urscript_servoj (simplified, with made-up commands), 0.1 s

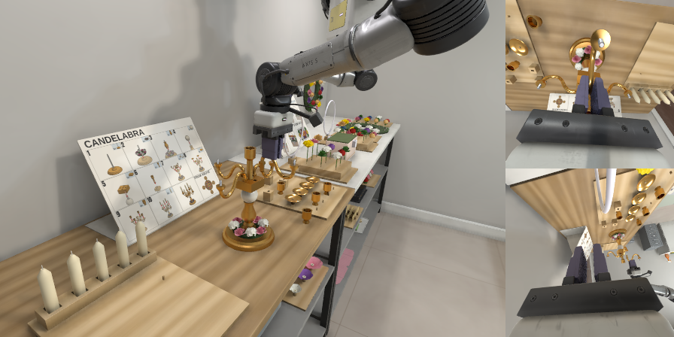R joints -38 23 12 140 52 -79 -49, 222 -255 300, 28 49 -82, -86 50 0, 15. L joints 6 70 -45 124 48 -72 15, 296 366 256, 2 2 -100, 58 81 3, 9. Torso joints 633. Base. Camera 333 1071 473, 1 -94 -34, -100 -2 2
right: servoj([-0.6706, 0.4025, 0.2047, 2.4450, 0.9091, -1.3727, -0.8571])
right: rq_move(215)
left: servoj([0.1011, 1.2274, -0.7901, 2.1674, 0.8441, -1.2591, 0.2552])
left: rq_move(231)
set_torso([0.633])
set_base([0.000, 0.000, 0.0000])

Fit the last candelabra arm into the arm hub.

left: servoj([0.1181, 1.1885, -0.7975, 2.1139, 0.8357, -1.2600, 0.2255])
left: rq_move(254)
set_base([0.000, 0.000, 0.0003])
